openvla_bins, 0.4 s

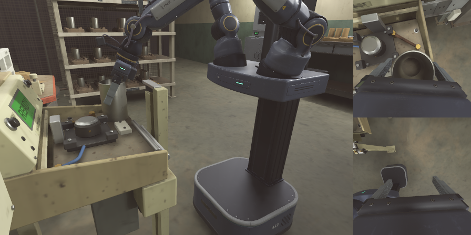R -148 -512 1032, 0 92 38, -47 -34 81, 110. L -217 -74 707, -46 85 26, -18 -38 91, 110. Camera 1074, 1 -92 -38

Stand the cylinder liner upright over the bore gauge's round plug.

128 128 128 128 128 128 255 128 128 128 128 128 128 162
